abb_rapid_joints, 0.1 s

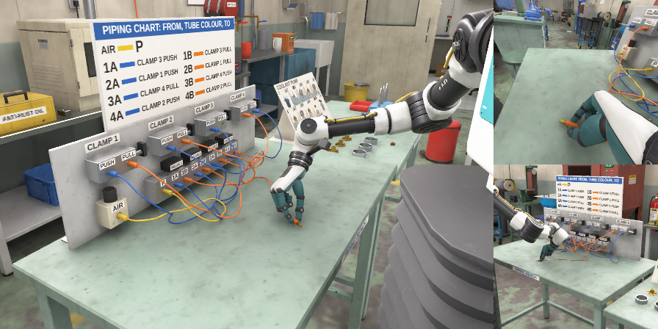R joints -12 55 97 97 -62 -32, 326 -350 15, -26 40 -88, 84 54 0, 1, tips 16 35 124, 16 57 126, 6 44 67, -10 41 60, -21 41 54. Torso joints 389. Base. Camera 353 537 528, 10 -92 -38, -99 -11 1
MoveAbsJ [-11.9,54.6,96.6,97.3,-62.5,-32.0], vmax, fine, tool0;
g_MoveTo 0.7;
Set_thumb [15.6,34.7,124.4];
Set_index [15.9,57.0,125.7];
Set_middle [6.4,43.7,67.2];
Set_ring [-9.6,41.3,59.8];
Set_little [-21.2,40.5,54.2];
Set_torso [389.4];
Set_base [0.0,0.0,0.0];

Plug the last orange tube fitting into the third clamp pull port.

MoveAbsJ [-12.1,55.0,96.9,97.6,-62.2,-31.8], vmax, fine, tool0;
g_MoveTo 0.1;
Set_thumb [15.7,39.6,123.2];
Set_index [16.5,52.1,124.3];
Set_middle [6.3,43.7,67.1];
Set_ring [-9.8,40.9,60.1];
Set_little [-21.0,40.5,54.2];
Set_base [-0.1,0.1,0.0];
